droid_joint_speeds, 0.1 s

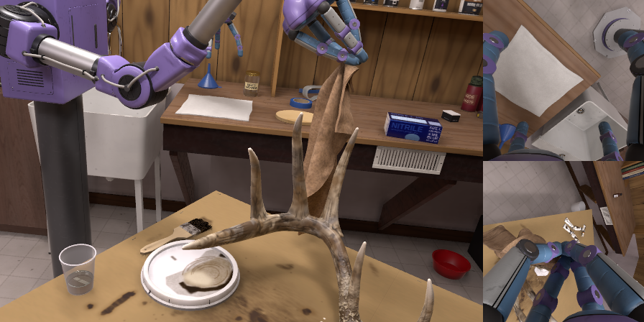R joints 74 15 70 45 -119 108, 844 -435 450, 72 -15 -68, 9 -95 30, 1, tips 0 -13 179, 8 -5 181, 17 8 182, 3 8 177. L joints 0 139 117 -68 83 -96, 444 406 297, 0 0 -100, 0 -100 0, 195, tips 0 110 179, 110 0 179, 0 -110 179, -110 0 179. Camera 698 -1289 583, -5 91 -41, 99 10 9

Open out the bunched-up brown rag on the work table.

[0.42, -0.06, -0.78, -0.40, 0.43, -0.28, 1.00, 0.000, 0.000, 0.000, 0.000, 0.000, 0.000, 0.000, 0.000, 0.000, 0.000, 0.000, 0.000, 0.00, -0.01, -0.01, -0.01, 0.01, 0.00, 0.00, 0.000, 0.000, 0.000, 0.000, 0.000, 0.000, 0.000, 0.000, 0.000, 0.000, 0.000, 0.000]
